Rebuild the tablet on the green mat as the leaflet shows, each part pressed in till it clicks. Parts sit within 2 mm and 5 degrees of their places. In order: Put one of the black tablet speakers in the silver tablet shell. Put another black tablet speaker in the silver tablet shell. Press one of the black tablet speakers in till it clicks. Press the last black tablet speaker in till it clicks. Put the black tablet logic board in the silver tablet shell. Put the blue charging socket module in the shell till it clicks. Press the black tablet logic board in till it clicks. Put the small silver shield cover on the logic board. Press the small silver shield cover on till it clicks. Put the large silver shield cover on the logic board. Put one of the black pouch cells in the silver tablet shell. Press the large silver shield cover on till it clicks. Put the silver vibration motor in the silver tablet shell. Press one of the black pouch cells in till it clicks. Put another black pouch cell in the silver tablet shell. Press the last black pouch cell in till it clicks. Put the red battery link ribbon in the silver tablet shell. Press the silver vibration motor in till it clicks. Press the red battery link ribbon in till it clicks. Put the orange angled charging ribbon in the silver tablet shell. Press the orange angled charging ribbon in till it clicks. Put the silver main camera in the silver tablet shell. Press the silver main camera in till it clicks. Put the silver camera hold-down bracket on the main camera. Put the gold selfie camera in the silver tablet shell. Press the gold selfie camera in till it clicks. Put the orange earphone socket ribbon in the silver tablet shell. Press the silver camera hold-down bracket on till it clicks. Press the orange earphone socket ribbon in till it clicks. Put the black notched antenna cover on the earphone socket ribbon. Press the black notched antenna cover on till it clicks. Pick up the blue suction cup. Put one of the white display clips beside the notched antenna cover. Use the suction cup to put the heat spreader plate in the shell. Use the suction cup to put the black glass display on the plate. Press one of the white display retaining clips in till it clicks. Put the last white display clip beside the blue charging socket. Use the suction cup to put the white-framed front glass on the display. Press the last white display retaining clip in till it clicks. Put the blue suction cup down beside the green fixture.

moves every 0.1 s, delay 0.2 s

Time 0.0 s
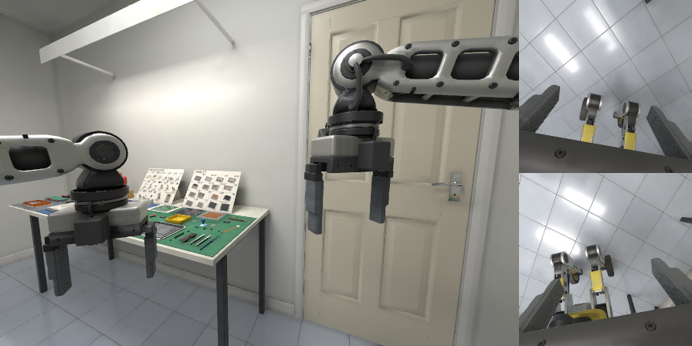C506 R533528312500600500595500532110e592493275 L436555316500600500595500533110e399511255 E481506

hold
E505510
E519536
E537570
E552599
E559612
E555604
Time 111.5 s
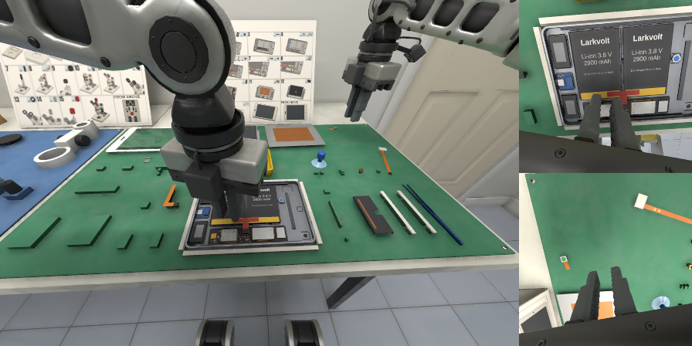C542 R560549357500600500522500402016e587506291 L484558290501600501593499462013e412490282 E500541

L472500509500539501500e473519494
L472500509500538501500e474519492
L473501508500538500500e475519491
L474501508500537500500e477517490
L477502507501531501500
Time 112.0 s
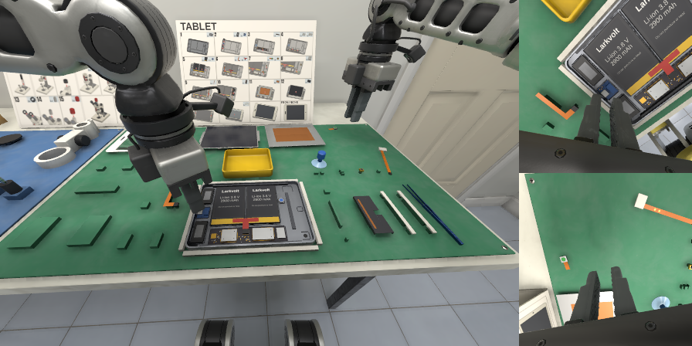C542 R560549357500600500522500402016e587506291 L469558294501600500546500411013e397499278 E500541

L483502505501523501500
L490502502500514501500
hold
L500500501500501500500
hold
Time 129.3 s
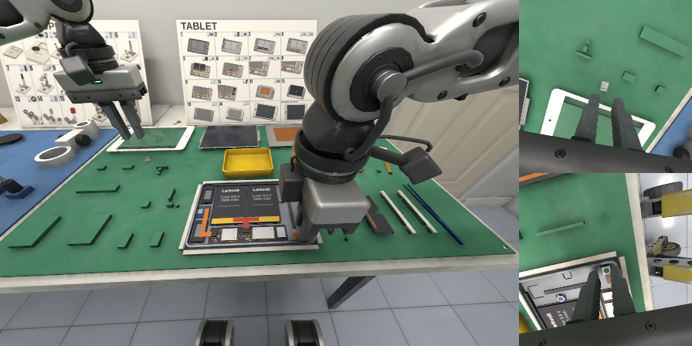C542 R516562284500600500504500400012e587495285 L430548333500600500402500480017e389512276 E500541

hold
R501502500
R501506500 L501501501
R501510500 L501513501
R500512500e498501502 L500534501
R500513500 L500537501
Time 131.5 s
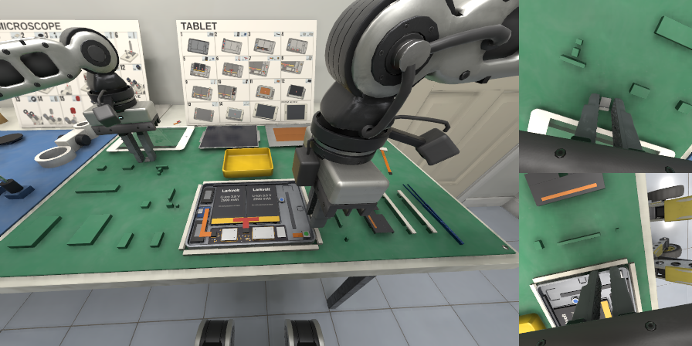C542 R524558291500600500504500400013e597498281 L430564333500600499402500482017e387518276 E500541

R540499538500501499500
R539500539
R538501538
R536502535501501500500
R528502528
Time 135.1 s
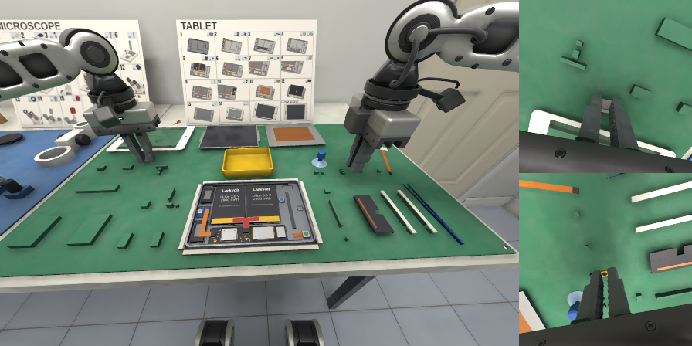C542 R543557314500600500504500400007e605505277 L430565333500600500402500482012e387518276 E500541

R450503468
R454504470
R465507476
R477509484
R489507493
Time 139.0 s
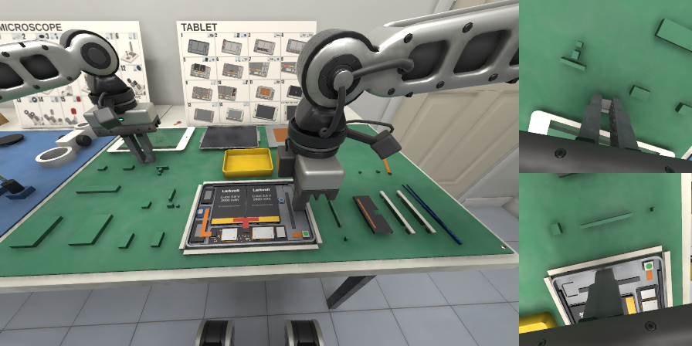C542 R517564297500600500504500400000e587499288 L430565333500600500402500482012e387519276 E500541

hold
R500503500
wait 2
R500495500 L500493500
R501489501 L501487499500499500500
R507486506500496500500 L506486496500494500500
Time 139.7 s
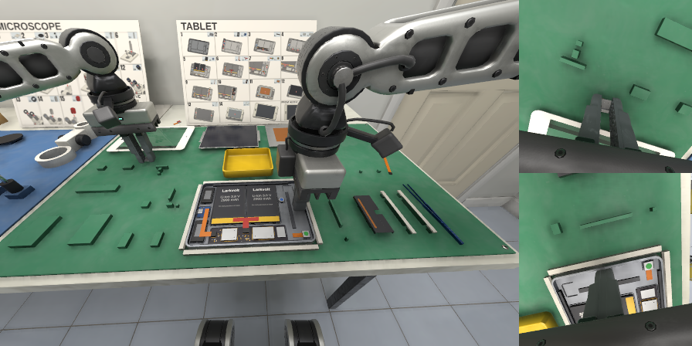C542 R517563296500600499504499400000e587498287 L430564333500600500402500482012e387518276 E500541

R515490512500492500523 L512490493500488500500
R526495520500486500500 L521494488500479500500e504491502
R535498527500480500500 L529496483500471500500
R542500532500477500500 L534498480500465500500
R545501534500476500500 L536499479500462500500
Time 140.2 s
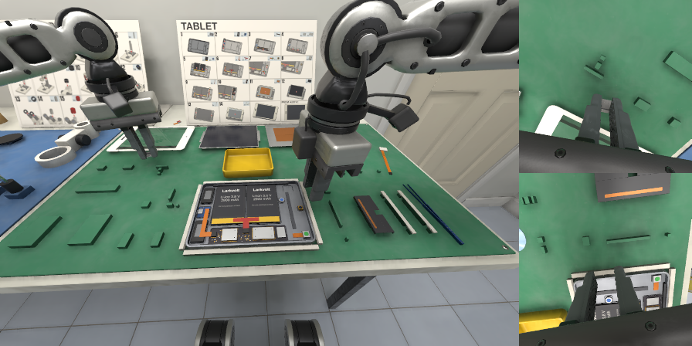C542 R525559303500600499519499402023e593500285 L437559329500600501409500459012e388516276 E500541

R546500534500475500500e522514487 L538500478500461500500e512489508
R547499535500474499500e517511488 L538500478500461500500e514487509
R547500535501474499500e513511491 L537500477500461499500e516487510
R546501535501474500500e511511494 L537500478499461499500e518487510
R546500535501474500500e507509496 L537500478499460499500e521486511
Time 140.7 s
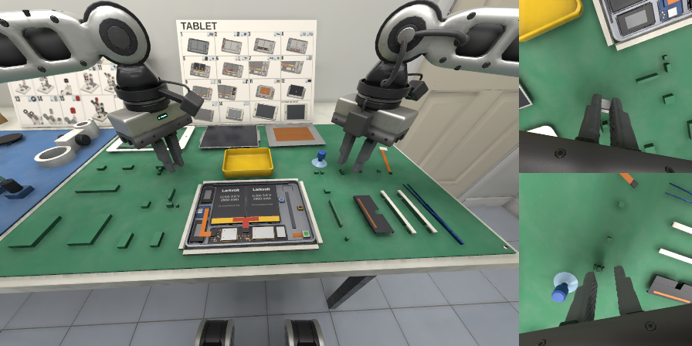C542 R551558323500600499564499423023e607510278 L458558316499600501462501408012e395509281 E500541

R545500535500475500500e503507500 L538500478500460499500e523485511
R544500534500475499500 L537500477500461500500e526482510
R541501531501477499500 L537500478500461500500
R532503524501482500500 L537500478499461499500
R521505517501488500500 L538500478500461499500
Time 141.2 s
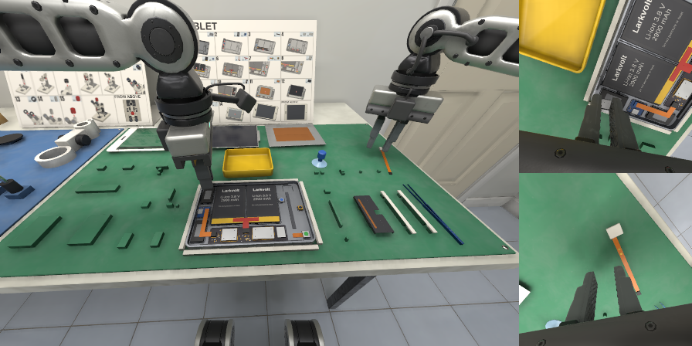C542 R575559340500600499591500459023e608514278 L478558304499600501532501405012e409500287 E500541

R509504509500493499500 L538500478500461499500e535480504
L537500477500461499500e536478500
L537499478500460499500e537479498
L537500478500461499500e539482497
L536502479500462499500e539483495
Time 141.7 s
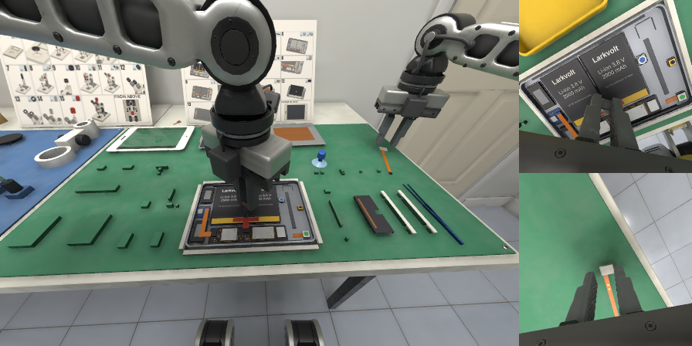C542 R581560345501600499595499470023e607515279 L498558293499600501587501450012e428489289 E500541

L533505481500465499500e537485493
L525506485499474499500e529490493
L517507490499483499500e519495496
L508504496500491500500e509499498
hold
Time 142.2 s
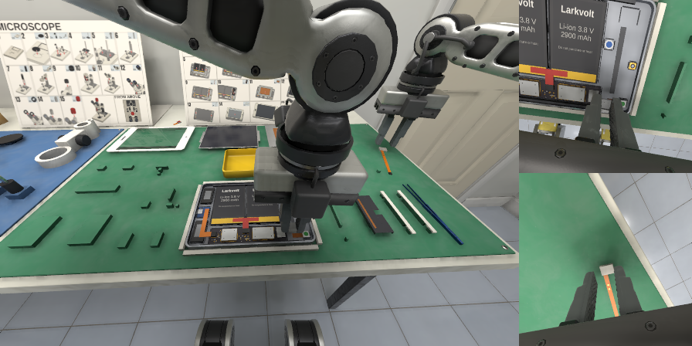C542 R581560345501600499595499470023e607515279 L513561284500600500600500501012e445483286 E500541

L500500500
L500500500500500499500
hold
hold
R501502499502500500500 L499502500
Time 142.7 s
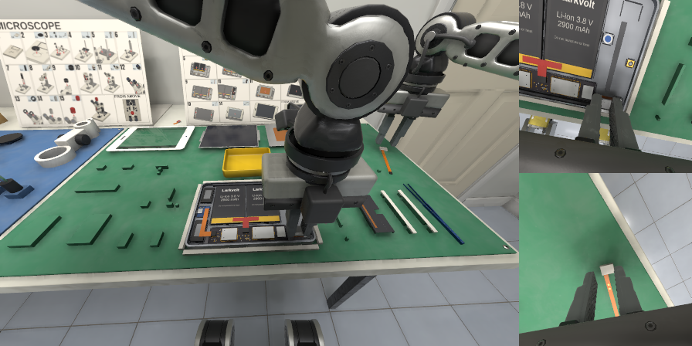C542 R581560345501600499595499470023e607515279 L514561283500600500600500505012e445483285 E500541

R502504498504499500500 L499504500
R503507499 L499505500
R501509500 L500505500
R500509500
R500506500
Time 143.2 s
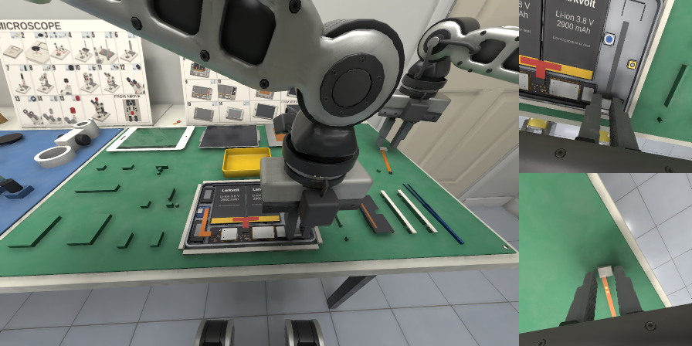C542 R581563344501600503596500470023e609516277 L513563283500600500600500504012e445483286 E500541

R500503500
hold
hold
hold
R500500500500500500493 L500500500500500500504
hold
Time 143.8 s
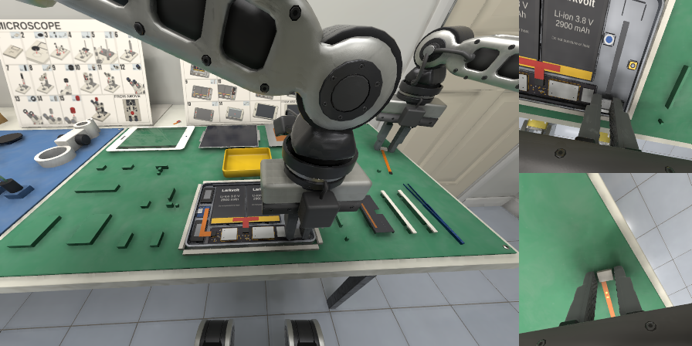C542 R581564344501600503596500470023e610517277 L513563283500600500600500504012e446483286 E500541

hold
hold
L500499500
L500496500
L499495502
L499497505
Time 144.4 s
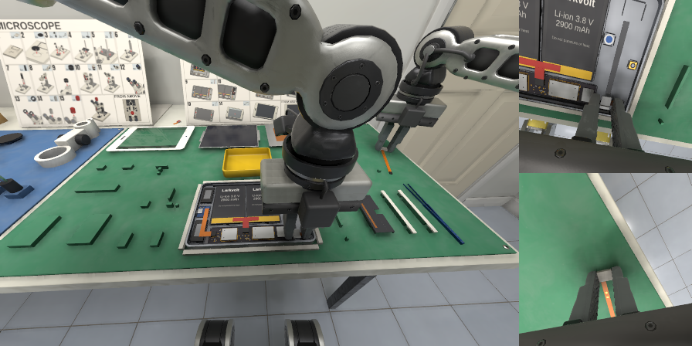C542 R581564344501600503596500470017e610517277 L513562283500600500600500504016e445483286 E500541

L499499506
hold
hold
hold
L500500500500500500484
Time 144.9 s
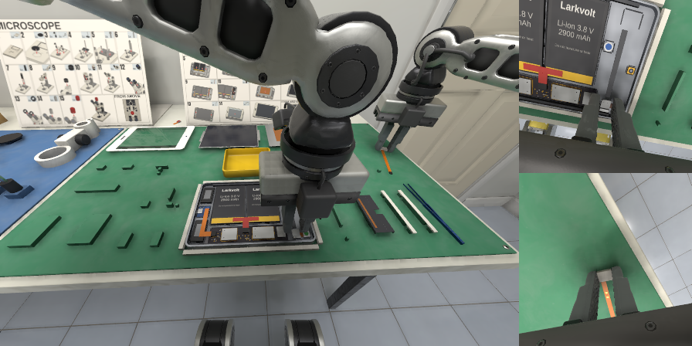C542 R581564344501600503596500470017e610517277 L513562285500600500600500504016e444484286 E500541

hold
hold
hold
L501503500
L501508500500499500500
L501512500
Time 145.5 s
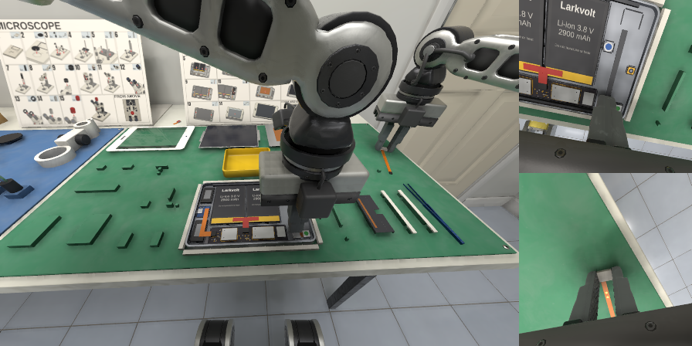C542 R581564344501600503596500470017e610517277 L513562285500600500600500504000e445484286 E500541

L500512500
L500512500
L500513500500500501500
L500510500
L500505500
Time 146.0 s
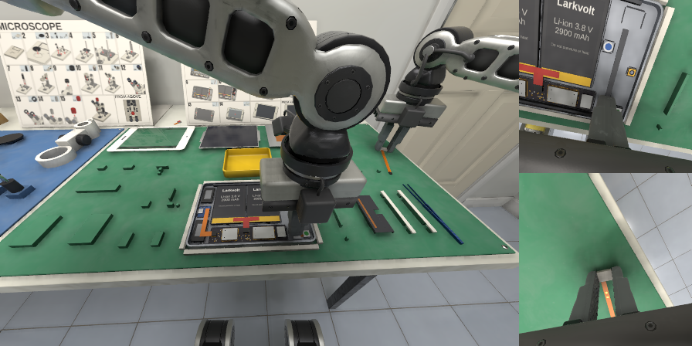C542 R581564345501600503596500470017e610517277 L513564285500600501600500505000e446484287 E500541

L500503500
hold
L500503500
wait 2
L500495500
R500499500 L500489501e498493495
R500493500 L496486508502501500500e494493495
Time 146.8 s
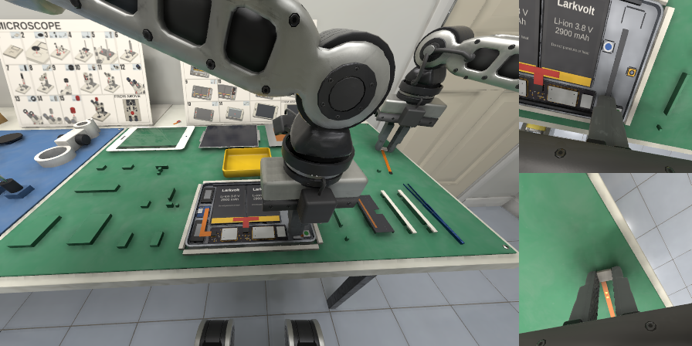C542 R581564344501600503596500470017e610517277 L513564285500600500600500505000e445484287 E500541

R499487500 L490488517504502500530e488496497
R492486497501499500500 L483491529506505500500e481500499
R484488492500498500500 L477492540508507500500e476501500
R473489485499496500500 L473491547509508500500e472503500
R462488480499495500500 L471489551510508500500e471504499
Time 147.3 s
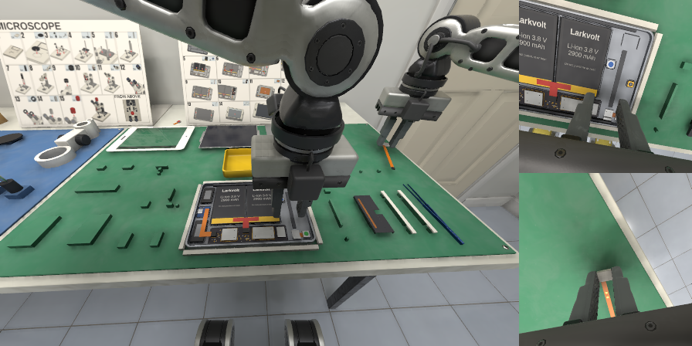C542 R579560343501600504596500471017e609514277 L508558294500600507600500500030e438483285 E500541

R455489476500493500500 L471489552511508499500e471506498
R452490475500493501500 L471489552511508499500e471507498
R451492474499493501500 L471490551511509499500e473509498
R450495474499493500500 L471490552511509499500e474510498
R450498474499493500500 L472491550510508498500e476512499
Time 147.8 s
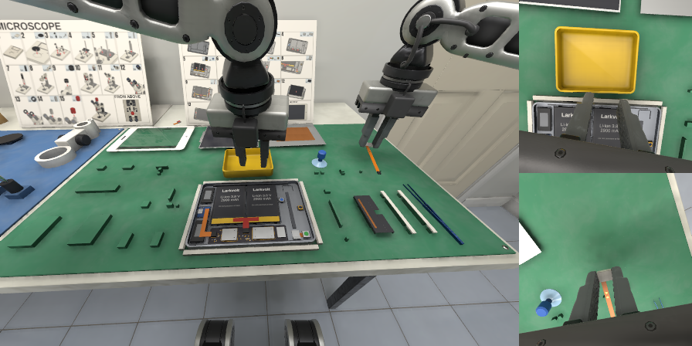C542 R558554332500600503598501482017e606510279 L493552321504597525599500485030e422487285 E500541

R450500474499493500500 L474492547510507498500e479512500
R451505474499492501500 L480495536508506498500e485510500
R453510475499493501500 L487496524506504499500
R455513476499493500500e473495516 L494498513
R457512477499494500500e471495515 L498499504501501500500
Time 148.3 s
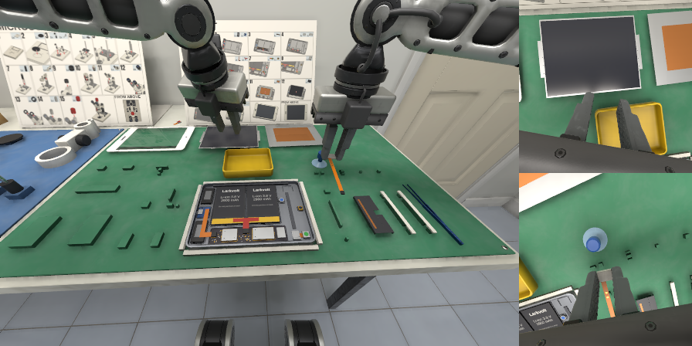C542 R531555318500600502600500495017e595506287 L480548344512591539596500472030e413492284 E500541

R466511482499495500500e477498512
R477509488499497501500e484500508
R489505494500498501500
L500500500
hold
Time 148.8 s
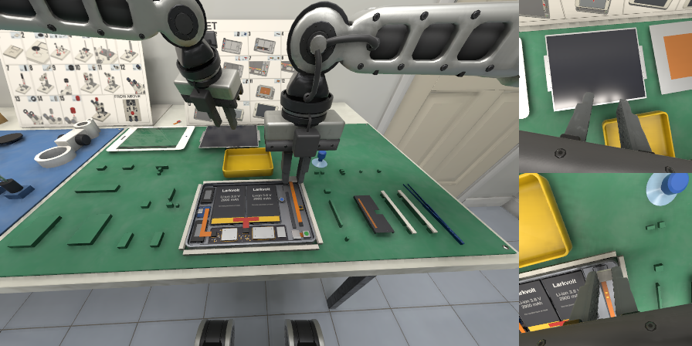C542 R514560309500600501600500504017e584505292 L479548346512591541596500470030e412492284 E500541

hold
hold
R500506501499500500500
R500511501
R500510500499500499500
R500506500
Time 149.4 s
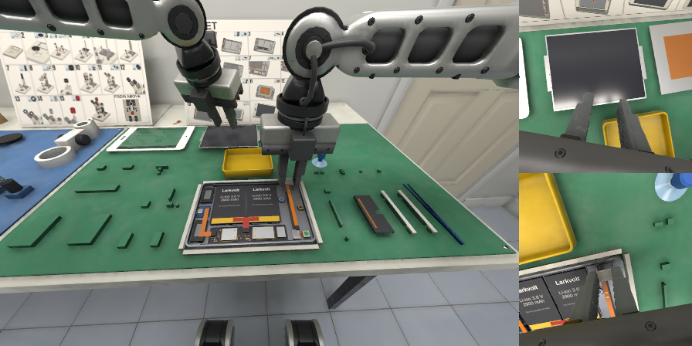C542 R513561309500600500600500504017e584505292 L479548346512591541596501471030e412492284 E500541

hold
hold
hold
R499500500500500500504
hold
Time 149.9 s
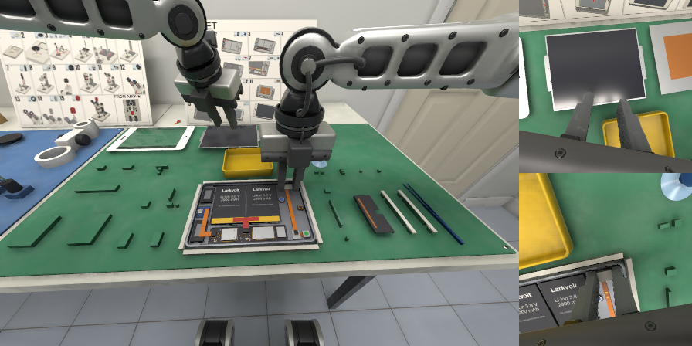C542 R513564309501600499600499504017e583507293 L479548346512591541596500471030e412492284 E500541

R500498500
R501494500
R501493494
R501496483
R501499475
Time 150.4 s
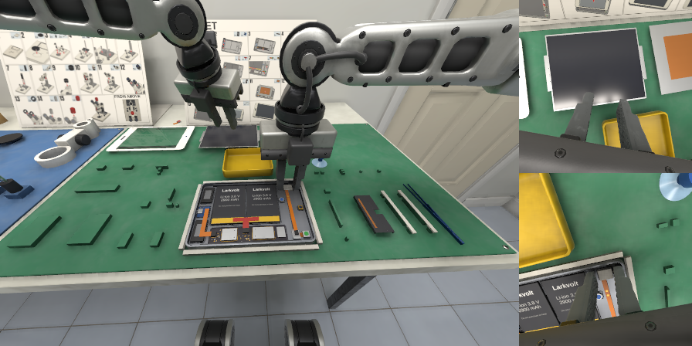C542 R513562308500600499600500504021e584506293 L479548346512591541596500471030e412492284 E500541

R500500472
R500500478
R500500489
R500501497500500501500
hold
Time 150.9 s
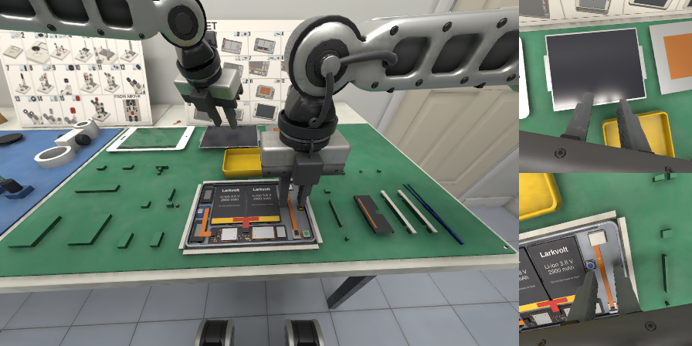C542 R514562297501600500600499504021e585504291 L479548346512591541596500471030e412492284 E500541

R500500500500500500500
R500500501500500499478
hold
R500500500
hold
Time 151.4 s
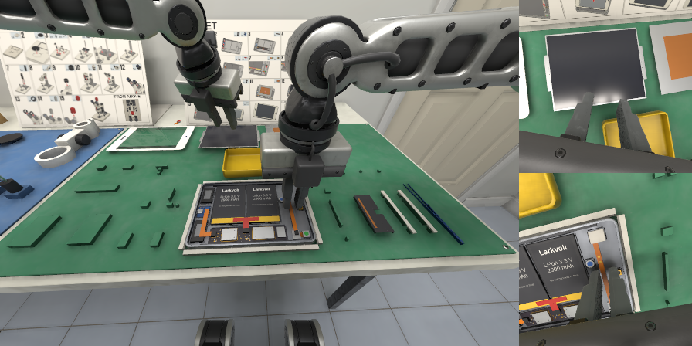C542 R514562297501600500600499504000e585505291 L479548346512591541596500471030e412492284 E500541

R500502500
R500506500
R500510499
R500512499e500502501
R500513499500500500500
R500512499
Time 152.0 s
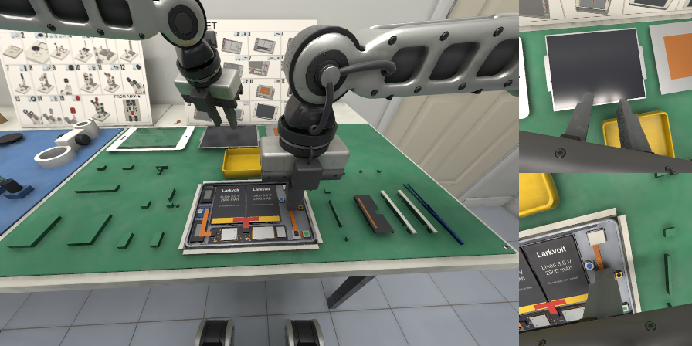C542 R513564297500600500600500504000e585505292 L479548346512591541596501471030e412492285 E500541

R500509499 L500501501
R500505499
R500502499
hold
hold
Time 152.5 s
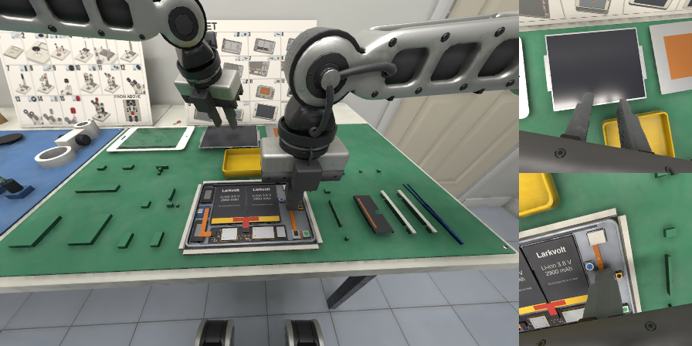C542 R513564297500600501600500504000e585505292 L479548346512591541596501471030e412492285 E500541

R500495500
R501488500500501500500
R504487500501506500500
R509492499500512500540
R516495498500521500540
